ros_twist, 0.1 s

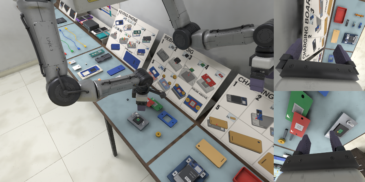R 265 4 67, 0 0 -100, 74 -68 0, 58. L 617 274 329, 38 0 -93, 0 -100 0, 94. Base. Camera 683 -358 747, -54 43 -73, 62 79 0

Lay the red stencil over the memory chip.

right_twist: {linear: {x: -0.067, y: 0.082, z: -0.009}, angular: {x: 0.01, y: -0.03, z: -0.67}}
right_gripper: {position: 0.058}
left_twist: {linear: {x: 0.000, y: 0.000, z: 0.000}, angular: {x: 0.00, y: 0.00, z: 0.00}}
left_gripper: {position: 0.094}
cmd_vel: {linear: {x: 0.000, y: 0.000}, angular: {z: 0.00}}
